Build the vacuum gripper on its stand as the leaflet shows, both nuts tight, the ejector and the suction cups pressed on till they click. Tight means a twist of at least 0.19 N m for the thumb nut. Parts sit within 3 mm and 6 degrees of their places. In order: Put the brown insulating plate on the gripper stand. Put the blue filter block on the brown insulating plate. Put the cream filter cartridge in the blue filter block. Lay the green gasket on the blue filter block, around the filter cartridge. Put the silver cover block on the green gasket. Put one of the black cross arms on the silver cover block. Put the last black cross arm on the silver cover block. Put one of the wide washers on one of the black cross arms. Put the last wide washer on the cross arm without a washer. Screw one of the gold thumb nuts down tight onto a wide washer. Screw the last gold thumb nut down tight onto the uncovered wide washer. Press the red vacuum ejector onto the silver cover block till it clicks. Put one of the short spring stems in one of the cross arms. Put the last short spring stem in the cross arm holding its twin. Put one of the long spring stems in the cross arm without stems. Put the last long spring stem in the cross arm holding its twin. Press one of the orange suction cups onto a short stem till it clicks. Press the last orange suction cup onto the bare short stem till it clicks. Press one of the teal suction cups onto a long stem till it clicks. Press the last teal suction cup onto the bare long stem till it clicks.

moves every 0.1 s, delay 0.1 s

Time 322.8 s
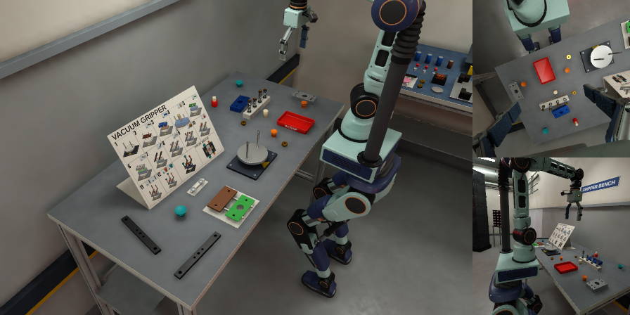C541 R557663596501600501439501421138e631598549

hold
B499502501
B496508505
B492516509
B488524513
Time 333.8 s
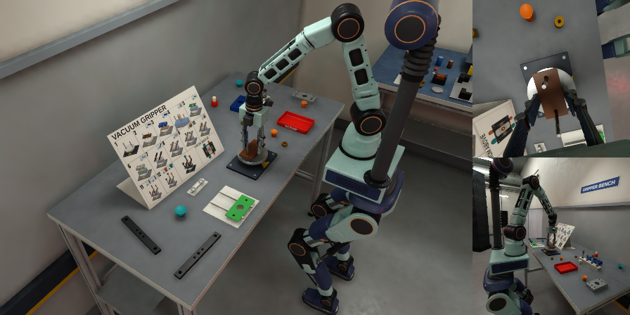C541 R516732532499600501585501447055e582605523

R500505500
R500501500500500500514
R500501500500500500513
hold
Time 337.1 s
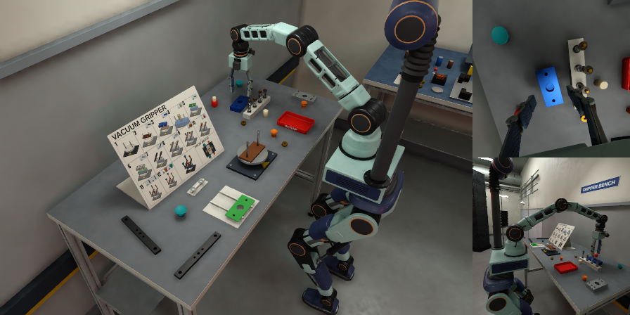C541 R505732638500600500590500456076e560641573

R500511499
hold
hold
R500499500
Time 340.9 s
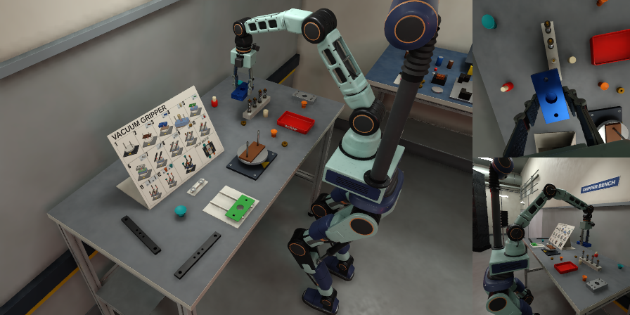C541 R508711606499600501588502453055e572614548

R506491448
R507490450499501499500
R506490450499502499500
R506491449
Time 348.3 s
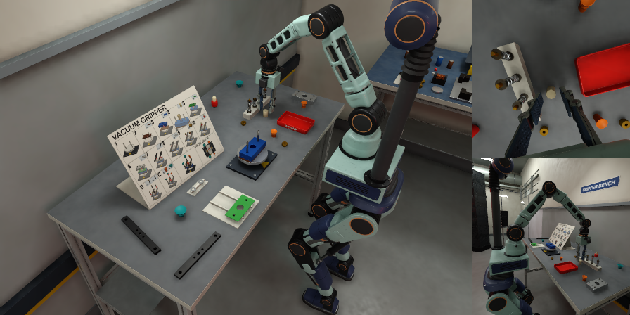C541 R535740614499600501584501446044e574617557

hold
R500500500
R500499501500500500460
R500500500500500500460
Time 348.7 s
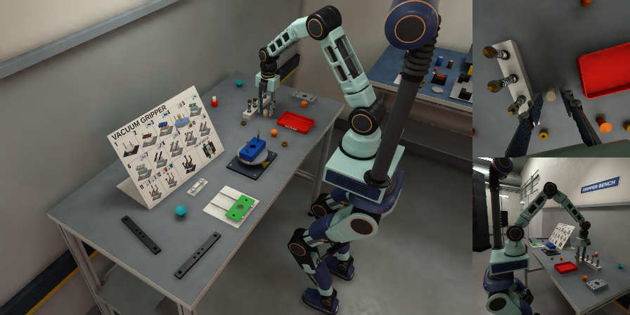C541 R535742614499600501584501446044e573617557

R500500500500500500460
R500500500500500500463
hold
hold
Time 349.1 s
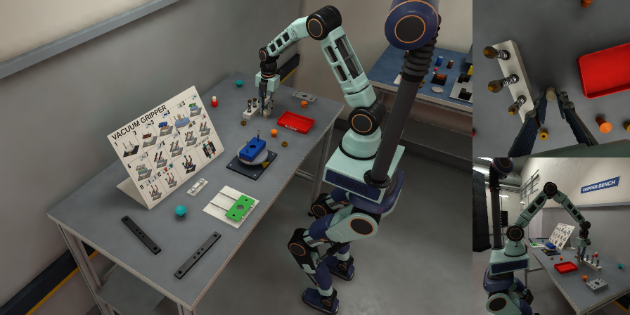C541 R535742614499600501584501446023e573617557

hold
hold
R499488498
R498475493
R496469480
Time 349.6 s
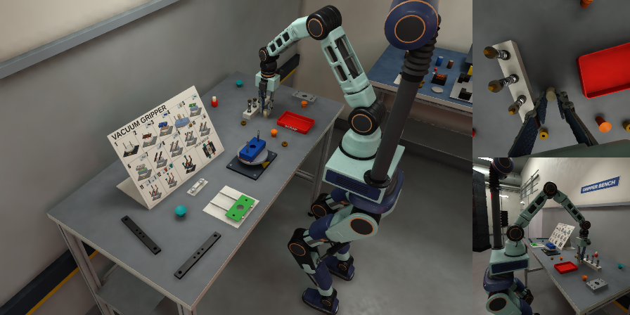C541 R535738613499600501584501446022e575615554

R493471467
R491475458
R490478454e512486471
R489481454
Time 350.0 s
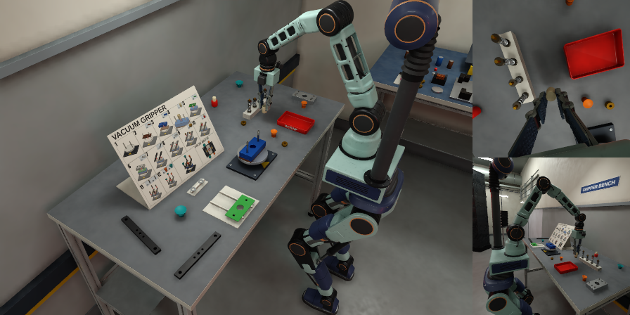C541 R531726598499600502584502446022e582607542

R488481454
R489481454
R489481454
R490481454
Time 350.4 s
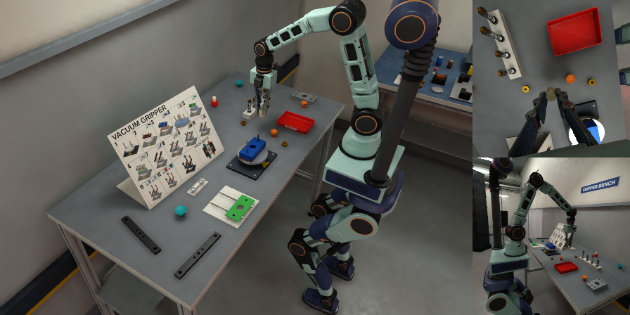C541 R526718578499600502584502446022e589603533

R491481454
R492481454
R492481453
R491482454
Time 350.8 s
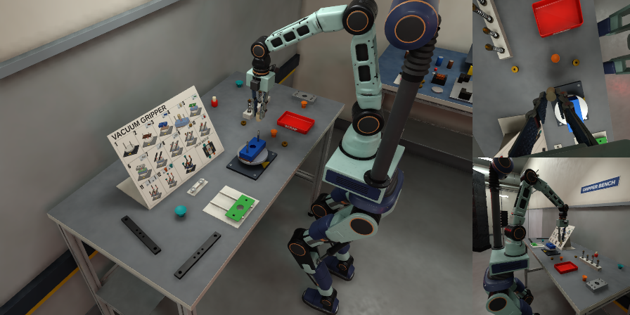C541 R522709558499600502584502446022e596600526

R489486455
R489498456
R491511461
R494525472
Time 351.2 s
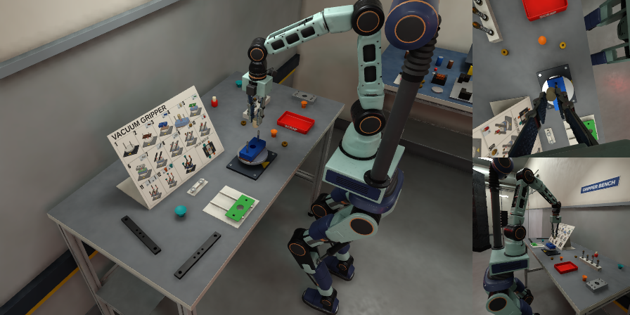C541 R517706539499600502584502446022e596600523

R496533483
R498528493
R500519499
R501509501
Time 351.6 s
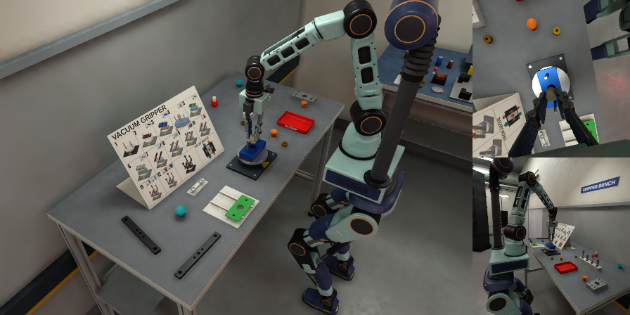C541 R516718532499600501584501446022e590602523

hold
hold
hold
R499501499
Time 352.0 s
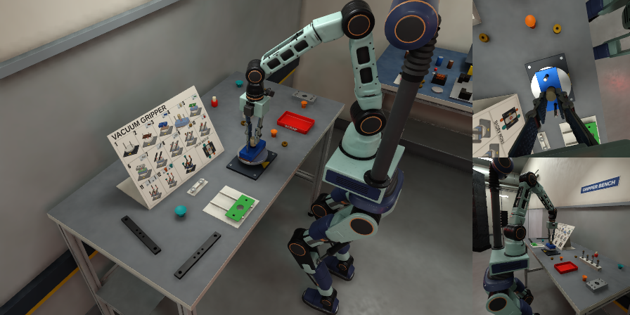C541 R516719532499600501584501446022e589602523

R499503499
R500505499
R500505500
R500505500
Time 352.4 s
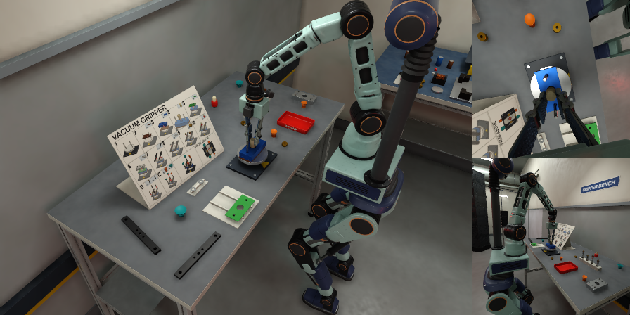C541 R516721532499600501584501446022e588602523

R500505499
R500504499
hold
hold
